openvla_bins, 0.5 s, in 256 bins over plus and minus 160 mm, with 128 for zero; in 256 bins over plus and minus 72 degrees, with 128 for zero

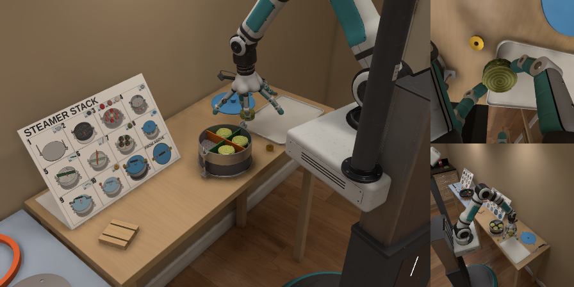R 119 -117 1533, 12 80 59, 98 -18 4, 158, tips 0 -119 127, 31 -11 148, 69 95 129, -69 95 129, -30 -10 148. Base. Camera 1763, -2 -81 -58

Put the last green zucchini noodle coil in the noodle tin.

94 116 60 128 130 129 255 128 128 128 128 128 128 128 128 128 128 128 128 128 128 128 128 128 128
